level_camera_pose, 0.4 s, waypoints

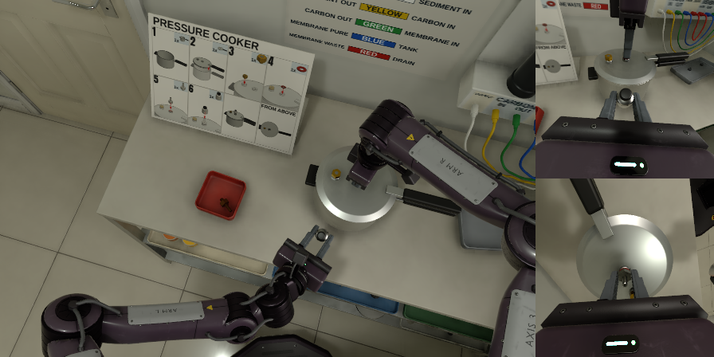R 222 933 350, 0 100 -1, -56 0 -83, 23. L 124 936 210, 52 43 74, 82 -1 -57, 28. Camera 1912, 0 94 35, 100 0 0
R555733337500600499444500417023 L531734303552543574582499443028

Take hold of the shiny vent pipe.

R556733338500600500401500488000 L531734303552543574582499443020
